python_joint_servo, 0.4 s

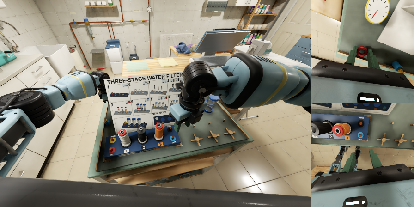R joints 115 31 -90 118 -83 90 57, 380 -89 1047, 0 0 -100, 51 -86 0, 42. L joints 99 31 -95 49 91 -77 -49, 631 328 887, 1 0 -100, -93 -38 0, 31. Torso joints 472. Base. Head 3 45. Camera 151 4 1395, 71 4 -71, 5 -100 0
right.servo_j([2.004, 0.535, -1.568, 2.067, -1.445, 1.574, 0.996])
right.gripper.move(0.042)
left.servo_j([1.721, 0.535, -1.661, 0.855, 1.580, -1.346, -0.861])
left.gripper.move(0.031)
torso.move(0.472)
base.move(0.000, 0.000, 0.000)
head.move(0.052, 0.784)

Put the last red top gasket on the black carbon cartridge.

right.servo_j([2.003, 0.535, -1.568, 2.066, -1.446, 1.574, 0.996])
left.servo_j([1.882, 0.583, -1.677, 0.951, 1.637, -1.483, -0.821])
left.gripper.move(0.021)
